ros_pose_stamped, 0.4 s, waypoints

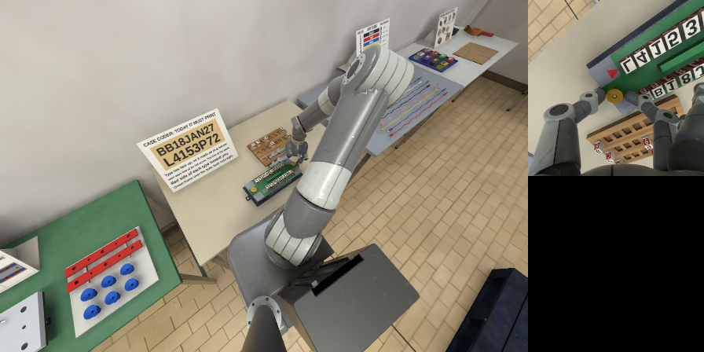R 425 -309 73, 0 0 -100, 48 88 0, 33, tips 0 -31 176, 30 124 157, 0 26 177, -30 124 157. Base. Camera 0 122 872, 46 -26 -85, -50 -87 0
pose: {position: {x: 0.4254, y: -0.3090, z: 0.0729}, orientation: {x: 0.245, y: 0.969, z: 0.000, w: 0.001}}
gripper: {position: 0.0334}
thumb: {thumb_x: 0.0000, thumb_y: -0.0306, thumb_z: 0.1759}
index: {index_x: 0.0303, index_y: 0.1243, index_z: 0.1569}
middle: {middle_x: 0.0000, middle_y: 0.0261, middle_z: 0.1773}
ring: {ring_x: -0.0303, ring_y: 0.1245, ring_z: 0.1571}
base: {forward: 0.0000, left: 0.0000, turn_left: 0.000}

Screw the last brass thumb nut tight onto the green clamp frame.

pose: {position: {x: 0.4250, y: -0.3081, z: 0.0727}, orientation: {x: 0.258, y: 0.966, z: 0.001, w: 0.001}}
gripper: {position: 0.0241}
thumb: {thumb_x: 0.0000, thumb_y: -0.0261, thumb_z: 0.1759}
index: {index_x: 0.0303, index_y: 0.1242, index_z: 0.1575}
middle: {middle_x: 0.0000, middle_y: 0.0225, middle_z: 0.1781}
ring: {ring_x: -0.0303, ring_y: 0.1236, ring_z: 0.1574}
base: {forward: -0.0001, left: 0.0000, turn_left: 0.000}
